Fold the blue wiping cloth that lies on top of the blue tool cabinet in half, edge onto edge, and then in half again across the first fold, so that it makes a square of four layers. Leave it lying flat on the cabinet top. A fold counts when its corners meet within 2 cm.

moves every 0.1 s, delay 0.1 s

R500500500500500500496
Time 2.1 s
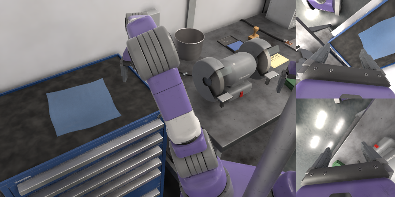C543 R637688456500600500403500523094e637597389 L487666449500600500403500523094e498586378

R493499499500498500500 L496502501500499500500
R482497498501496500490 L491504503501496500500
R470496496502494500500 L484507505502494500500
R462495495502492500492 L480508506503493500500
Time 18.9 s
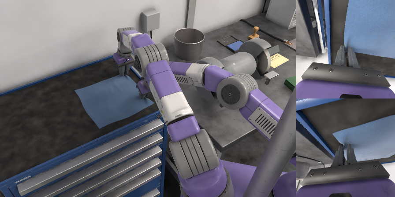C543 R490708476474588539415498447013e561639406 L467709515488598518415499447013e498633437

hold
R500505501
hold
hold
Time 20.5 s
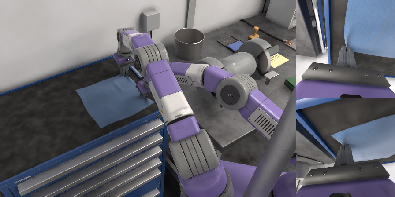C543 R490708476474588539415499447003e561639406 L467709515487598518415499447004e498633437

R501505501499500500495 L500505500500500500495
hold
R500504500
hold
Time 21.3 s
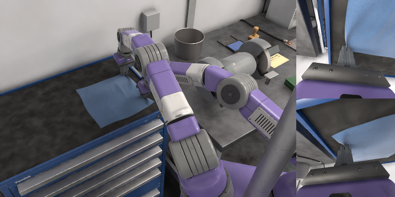C543 R490708476474588539415498447002e561639407 L467709515487598518415498447002e498632437

hold
hold
R500504500
hold
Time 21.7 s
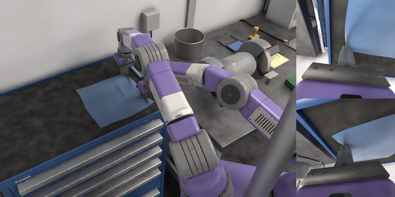C543 R490708476474588539415498447002e561639407 L467709515487598518415498447002e498633437

hold
hold
hold
R505495503500500499500 L504495503500500498500
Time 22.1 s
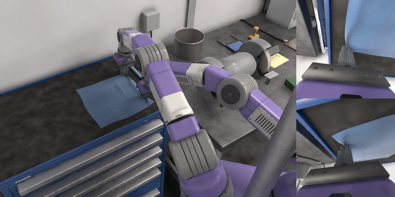C543 R490708476474588539415498447002e561639407 L467709515487598518415498447002e498633437

R510485506501500500500 L508484506
R514473510502500501500 L512472509501500497500
R516468509502500501500 L516466510502500496500
R514464508504500502500 L514462509504500494500
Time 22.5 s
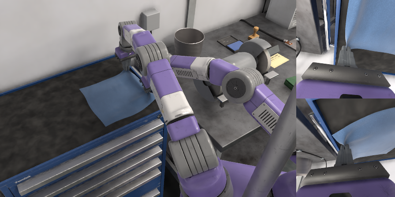C543 R495701479473587541415499447002e564634407 L470701518491598519415502447002e499632437

R507463505505500503500 L508462506506500492500
R493469496507500503500 L492468496508500489500
R478477486508500504500 L478477486509500487500
R468486480508500504500 L468486480509500487500
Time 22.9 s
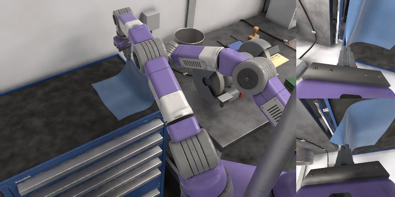C543 R495687479470582548415500447002e569623404 L471687518503596528416518448002e496626433

R465492479508500504500 L465492478508500488500
R466499479506500504500 L465500479507500489500
R467506479505500503500 L466506478507500489500
R469513480504500502500 L467513479507499489500
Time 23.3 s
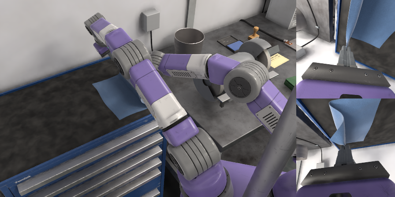C543 R481684470465575556415500447002e561621396 L456684509519590538421538451002e483622423

R471518481503500501500 L469518481507499489500
R475521484502500501500 L474522484506500491500
R479523487 L478523486505500494500
R484522490 L483522489503500496500
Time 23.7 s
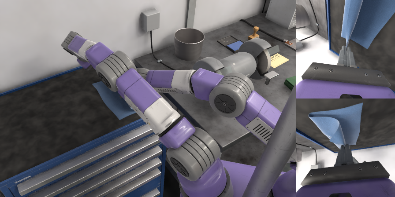C543 R469692463464572559415501447002e551627389 L444692502532583547428553455002e472628417

R489520492 L487521491502500497500
R492518494 L491518494501500498500
R494515496 L493515496501500498500
R496508498 L496508498
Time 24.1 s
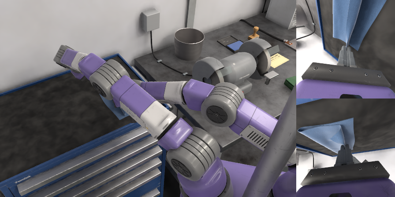C543 R464700459464572559415500447002e546634387 L439700498535580549430557457002e467635415

hold
hold
hold
R500500500500500500522 L500500500500500500522
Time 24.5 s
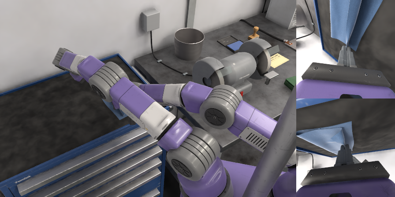C543 R463702459464572559415500447002e545636387 L438702498536579549431558457002e466637415

R498500499
R496500498 L500499500
R495497497 L499497499
R497487497 L495489497
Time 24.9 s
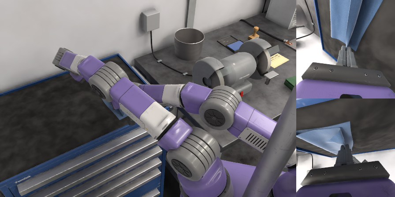C543 R462701459464572559415500447002e545637387 L438702498536579549431558457012e466637415

R500476497500500500523 L493482494
R509472497499500499500 L497480490499503502500
R519475495497500498524 L504482488499508504500
R530481495494500497500 L509487490499513506500
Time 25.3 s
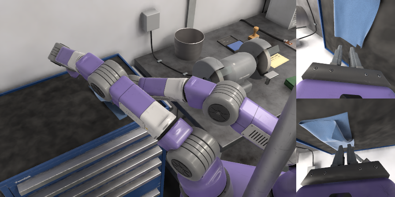C543 R464692457464573558415501447021e546632386 L436695495536580548428556459024e466635414

R537486494493500496500 L511492491499516508503
R540489493492500495500 L512495491499517508500
R541489492492501494500 L514495491499517508504
R542489492492501494500 L515495490499517508500
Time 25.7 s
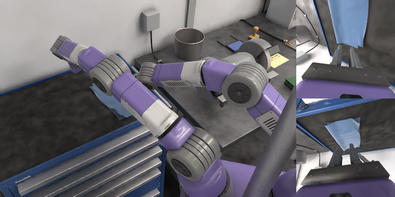C543 R480686454469581550415500447026e557616387 L441691491536585538415547476024e468629413

R543490492492500495504 L515495490499517509500
R543491492491500495500 L516496489499517509500
R541491493492500495500e532482508 L516497488499517508500
R535493494493500496500 L516498486499517508500
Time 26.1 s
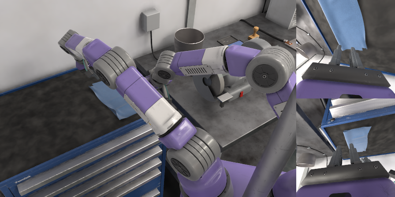C543 R498681451475588540415500447028e570605389 L448689486533590529406535499028e472621411

R529496495494500496500 L518498485498517508505
R523498495494501496500 L520499482498517509500
R518499496495501497500 L520500480499517509500
R516499498496500498500 L520501479499517508500
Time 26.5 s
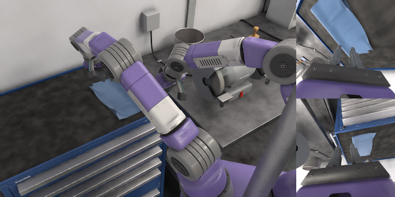C543 R509680448480592533415500448030e580600390 L456689479528594519405523523032e476612408

R516500497496500498500 L520502479499517508497
R516500497496500497500 L521502479499517508500
R516499497496500497500 L521502479499516508500
R516500497496500498500 L520502478498516509500
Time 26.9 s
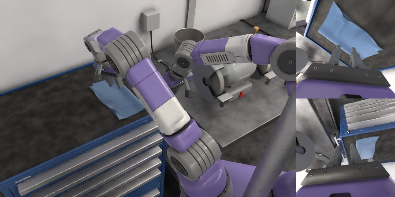C543 R516679447483595528415500447030e584599391 L464689470520597512412512546033e482603402

R516500497496500498500 L520502478498517509500
R517500497497500497500 L520502479499517508500
R516500497497500497500 L519502480499517508500
R515500497496500498500 L516503483499516508500
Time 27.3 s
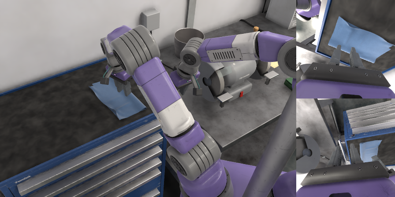C543 R523679446486596523415500447030e588597392 L473690460509599507425502566030e488596395

R513500498496500498500 L513504486499514507500
R510500499 L512507488499512506500
R506500499499500499500 L510510489499510505500
L506514493499508504500
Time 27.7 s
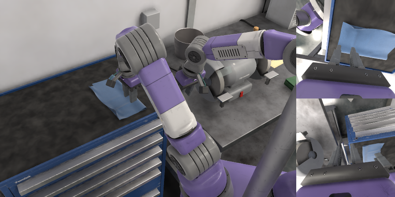C543 R528679445489598519415500447030e591597392 L478693454500600505440496580030e491592391

R501500500 L503516497499506503500
L501511499
L499503500500501500500
hold
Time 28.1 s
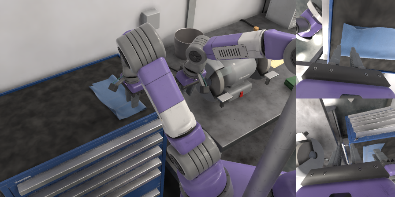C543 R529679445489598518415500448030e592597392 L480698453497600504446495584030e491593393

L500500500
L499501502500500500509
L494501510
L489501519499499500522
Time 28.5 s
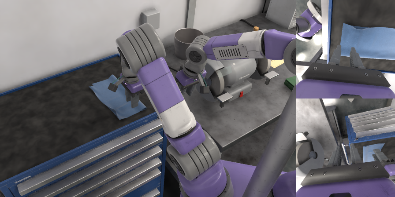C543 R529679445489598518415500448030e592597392 L479698454497600504446495584030e491593393

L484501527e488516519
L480501533499499499526
L477501538499499499500
L476501541499499499516
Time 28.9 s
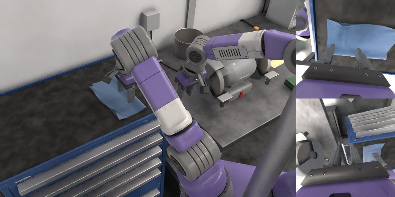C543 R529679445489598518415500448030e592597392 L472698466498600502445497583067e487599401

L477502540498499499500
L478503539499499499503
L480507535500499500500
L484510530
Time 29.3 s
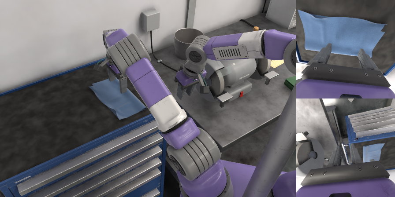C543 R529679445489598518415500448030e592597392 L462699483500600500444500583084e482612414

L488514524
L492517517
L496517509
L500514504
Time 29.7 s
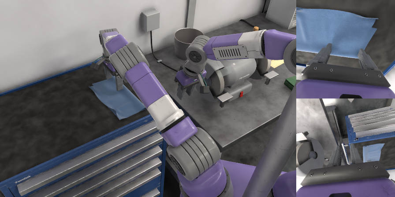C543 R529679445489598518415500448030e592597392 L458706492500600500444500583084e481625424

L502508503
L503504503500502500500
L504501504500503500500
L505500505500503500500
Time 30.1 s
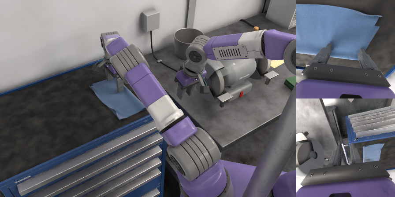C543 R529679445489598518415500448030e592597392 L459709493500600500445500584084e481628425

L505499505500503500500
L504500505500503500500
L504500504500503500500
L503500503
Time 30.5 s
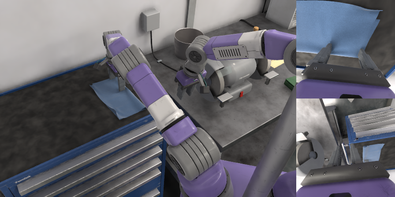C543 R529679445489598518415500448030e592597392 L461709495500600500449500586084e482629427

L502500502500501500500
hold
hold
hold
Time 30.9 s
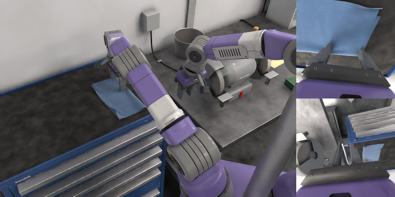C543 R529679445489598518415500448030e592597392 L461709496500600500450500587084e483630427

L501499502500501500500
L502499504500502500500
L503500506500502500500
L503501505500503500500
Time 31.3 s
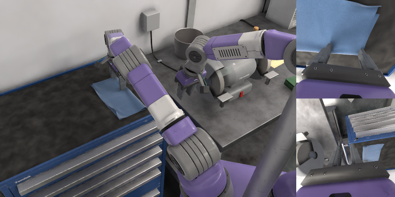C543 R529679445489598518415500448030e592597392 L462709497500600500452500588084e483630428

L502500503
L501500501
hold
hold
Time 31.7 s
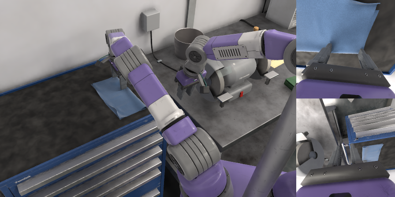C543 R529679445489598518415500448030e592597392 L463709498500600500454500589084e484632429

L500489500
L500477498500500500490
L504472489501499500494
L509476478501498500482
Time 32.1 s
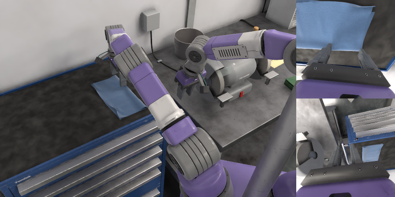C543 R529679445489598518415500448030e592597392 L463703498500600500454500589084e484629428

L512485467501498500500
L515495458501497500471
L517499454500497501500
L518500454500497501469
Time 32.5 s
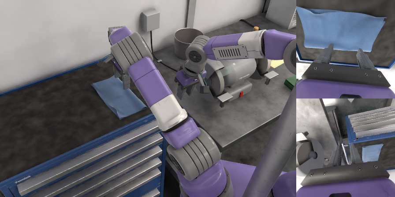C543 R529679445489598518415500448030e592597392 L468698483499600502450497587067e484612416

L517500455501497500500
L516500456501497500488
L515500459500497500500
L514502464500498500496
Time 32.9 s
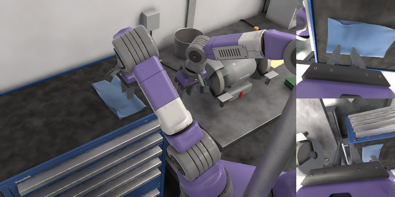C543 R529679445489598518415500448030e592597392 L475697464498600504446495584033e487599401

L511508472500498500500
L508514480
L504517489
L501516497500500500500
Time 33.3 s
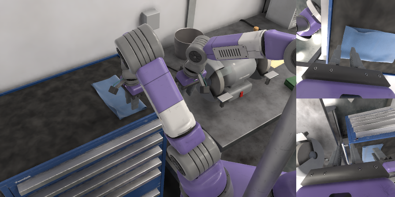C543 R529679445489598518415500448030e592597392 L480701453497600504444495583029e490594394

L500510500
hold
hold
L500501500
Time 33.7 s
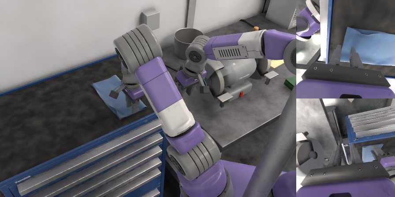C543 R529679445489598518415500448030e592597392 L480705452497600504444495583029e489595396

L500506500500499500500
L500512500500498500500
L500513500
L500511501
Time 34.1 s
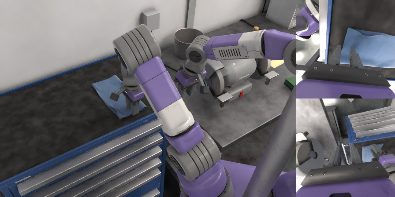C543 R529679445489598518415500448030e592597392 L480708452497600504443495582029e489596397

L500504500
L500499500
hold
L500501501
